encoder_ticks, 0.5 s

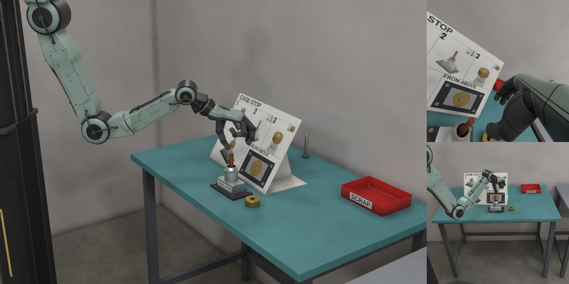R joints -2 14 106 9 -69 -11, 696 74 205, 24 5 -97, 94 23 25, 55, tips 19 19 149, 31 93 150, 8 94 150, -13 48 79. Torso joints 783. Base. Camera 890 -1770 907, -14 92 -35, 99 15 -1
2024,2206,3252,2151,1260,1925,55,19,19,149,31,93,150,8,94,150,-13,48,79,783,0,0,2048

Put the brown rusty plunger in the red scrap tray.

1967,2130,3275,2082,1358,2011,56,19,18,149,31,93,150,8,94,149,-13,49,79,783,0,0,2048
